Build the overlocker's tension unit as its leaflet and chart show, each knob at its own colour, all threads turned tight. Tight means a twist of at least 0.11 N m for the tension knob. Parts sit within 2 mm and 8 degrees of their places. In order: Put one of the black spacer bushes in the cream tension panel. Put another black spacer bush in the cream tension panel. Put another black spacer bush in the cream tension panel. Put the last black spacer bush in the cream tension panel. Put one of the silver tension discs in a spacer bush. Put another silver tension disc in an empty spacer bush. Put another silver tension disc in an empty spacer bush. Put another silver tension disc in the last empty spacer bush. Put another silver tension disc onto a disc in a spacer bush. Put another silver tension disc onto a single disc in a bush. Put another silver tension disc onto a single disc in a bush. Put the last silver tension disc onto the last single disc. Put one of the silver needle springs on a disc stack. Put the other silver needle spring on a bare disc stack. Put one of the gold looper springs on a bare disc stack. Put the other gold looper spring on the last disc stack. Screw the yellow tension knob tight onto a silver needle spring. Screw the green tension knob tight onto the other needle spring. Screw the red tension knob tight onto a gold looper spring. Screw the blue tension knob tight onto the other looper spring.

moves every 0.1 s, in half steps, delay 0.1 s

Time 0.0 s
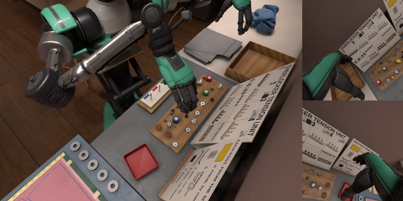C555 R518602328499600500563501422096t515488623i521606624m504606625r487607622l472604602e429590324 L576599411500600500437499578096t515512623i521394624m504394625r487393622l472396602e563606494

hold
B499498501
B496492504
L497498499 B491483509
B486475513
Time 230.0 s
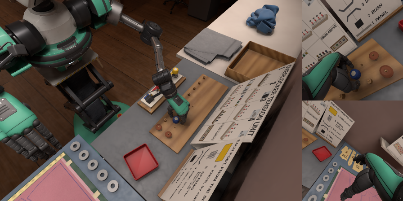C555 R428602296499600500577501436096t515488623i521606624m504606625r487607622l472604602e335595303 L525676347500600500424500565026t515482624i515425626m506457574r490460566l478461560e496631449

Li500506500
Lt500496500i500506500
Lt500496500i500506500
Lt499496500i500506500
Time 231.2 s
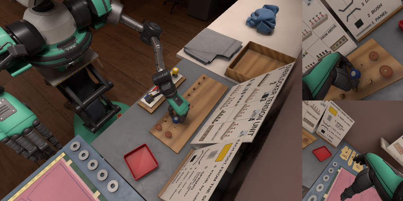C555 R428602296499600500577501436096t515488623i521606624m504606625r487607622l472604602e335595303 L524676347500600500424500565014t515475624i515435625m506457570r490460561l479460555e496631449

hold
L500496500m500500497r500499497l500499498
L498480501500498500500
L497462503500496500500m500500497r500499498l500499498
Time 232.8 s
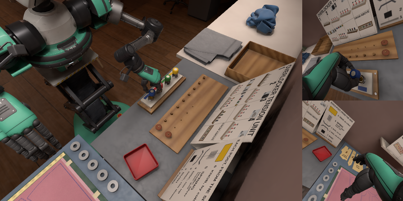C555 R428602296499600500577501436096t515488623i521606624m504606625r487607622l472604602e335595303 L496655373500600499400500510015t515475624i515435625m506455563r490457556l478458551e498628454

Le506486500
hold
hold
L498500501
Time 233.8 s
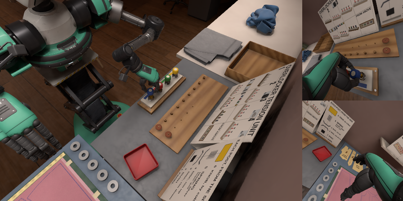C555 R428602296499600500577501436096t515488623i521606624m504606625r487607622l472604602e335595303 L496656374500600500400500510015t515475624i515435625m506455563r490457556l478458551e499626455

L501506502
L500506500
L500506500
L500508500
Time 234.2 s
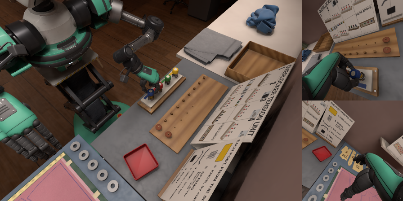C555 R428602296499600500577501436096t515488623i521606624m504606625r487607622l472604602e335595303 L496657374500600500400500509015t515475624i515435625m506455563r490457556l478458551e499627455

L500510500
L500510500
L500506500
hold
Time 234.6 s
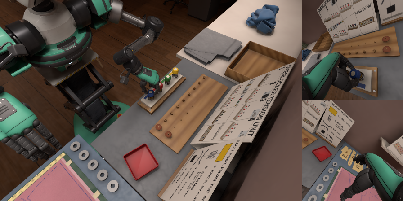C555 R428602296499600500577501436096t515488623i521606624m504606625r487607622l472604602e335595303 L496659374500600500400500509015t515475624i515435625m506455563r490457556l478458551e498627455

L500500500
hold
L500500500
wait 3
L498498501t500492498i501507498
L497496499t500499500i500500501
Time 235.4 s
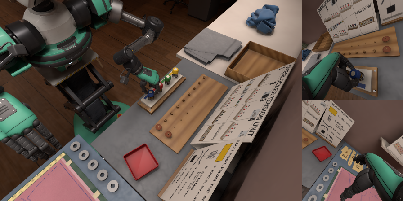C555 R428602296499600500577501436096t515488623i521606624m504606625r487607622l472604602e335595303 L496659374500600500400500509016t515475624i515434625m506455563r490457556l478458551e498627455

L497494499t500501500i500499500
L496492500t500502500i500499500
L488494503t500503500i500499499
L482496503t500503500i500499499e503494497
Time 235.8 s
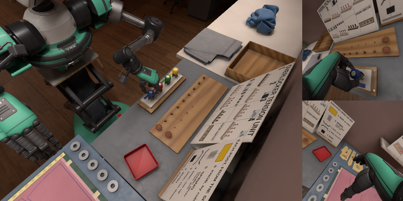C555 R428602296499600500577501436096t515488623i521606624m504606625r487607622l472604602e335595303 L495658374500600500400500509020t515477624i514429626m506455563r490457556l478458551e498628454

L477498490t500505500i501495499m500501504r500500503l500501503e507482480
L470498473t500503500i501498499m500502507r500501503e508474462
L461498477m500502507r500502507l501502506e510468461
L455498495i501506499m500500506r500501504l501501503e514462475
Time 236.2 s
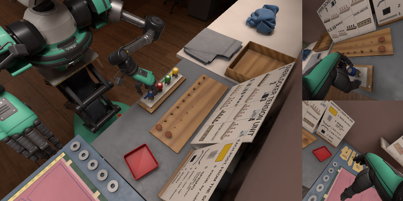C555 R428602296499600501577501436096t515488623i521606624m504606625r487607622l472604602e335595303 L488658370500600500400500509029t515481624i516417625m506457570r490459561l478460556e500623449

L460500523i500509499m500500505r500501503l500500503e513466499
L474500543i499510499r500500502l500500502e511472521
L499498552i498506499m500500502e512470540
L522500545i498500500r500500502e513466549
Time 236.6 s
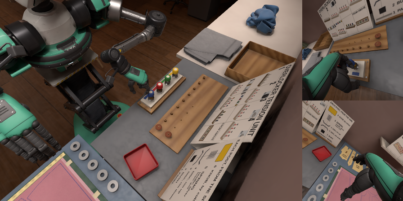C555 R428602296499600500577501436096t515488623i521606624m504606625r487607622l472604602e335595303 L484657378500600500400500510023t515481624i516429624m506457574r490459564l478460558e503616452

L538500525i499499501r500500502l500500501e508474542
L544500502i499497501e504486526
L536498477e501494497
L521498461i500497500r500500501l501501501e500498474
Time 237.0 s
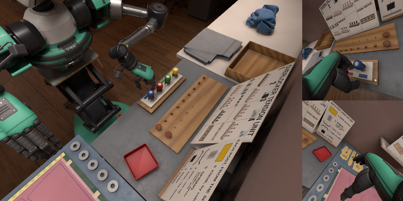C555 R428602296499600500577501436096t515488623i521606624m504606625r487607622l472604602e335595303 L492658378500600500400499509025t515481624i514426625m506457574r490459565l478460559e504612457

L499498455i501499500
L479500459
L462500474e499496460
L454500497i501507500e502482473
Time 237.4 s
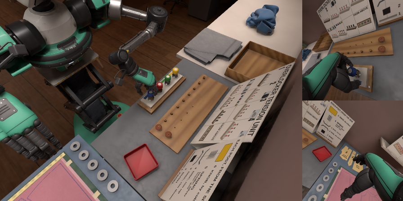C555 R428602296499600501577501436096t515488623i521606624m504606625r487607622l472604602e335595303 L489658370500600500400500509028t515481624i515419625m506457574r490459566l479461560e503612448

L458500524i500509500e505476496
L472500544i499509500e508474519
L498500553i499504500e509468537
L520500544i499500500e508466546
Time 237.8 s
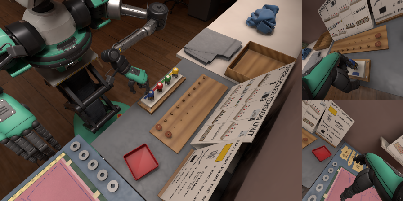C555 R428602296499600500577501436096t515488623i521606624m504606625r487607622l472604602e335595303 L484658378500600500400500509023t515481624i516429625m506457574r490459566l479461560e505606451

L538500524i499497500e503476540
L542500502i499496500e502488525
L534500478
L523500461i500495500
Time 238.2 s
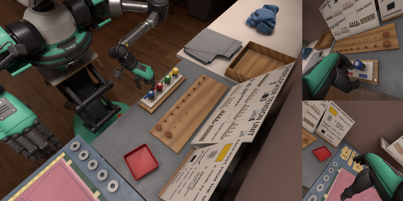C555 R428602296499600500577501436096t515488623i521606624m504606625r487607622l472604602e335595303 L492658377500600500400500509026t515481624i514424625m506457574r490459566l479461560e505603456

L500500452
L476500458i501501500
L460498475i501503500
L454500497i501505500e497500475
